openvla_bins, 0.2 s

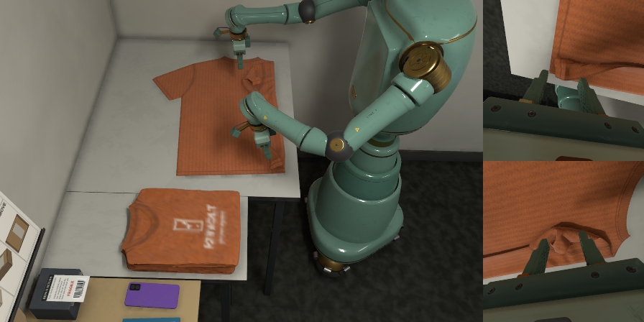R -5 -408 1874, 6 65 76, -5 -76 65, 50. L 90 -40 1569, 25 62 74, -5 -76 65, 50. Base. Camera 1255, 2 -65 -76

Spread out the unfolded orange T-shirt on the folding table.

127 127 127 127 126 129 117 128 127 127 126 126 130 117 128 128 128
